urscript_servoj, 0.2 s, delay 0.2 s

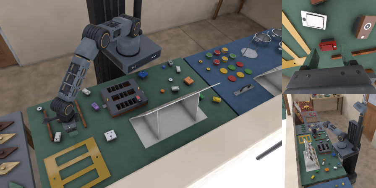R joints 67 65 62 0 53 40, 293 -539 49, 0 1 -100, -96 28 0, 64. Torso joints 568. Base. Camera 837 -615 919, -45 44 -78, 65 76 6
servoj([1.1638, 1.1344, 1.0861, 0.0019, 0.9270, 0.6928])
rq_move(82)
set_torso([0.568])
set_base([0.000, 0.000, 0.0000])

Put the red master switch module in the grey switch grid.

servoj([1.1646, 1.1603, 1.0713, 0.0019, 0.9129, 0.6959])
set_base([0.000, 0.000, -0.0003])
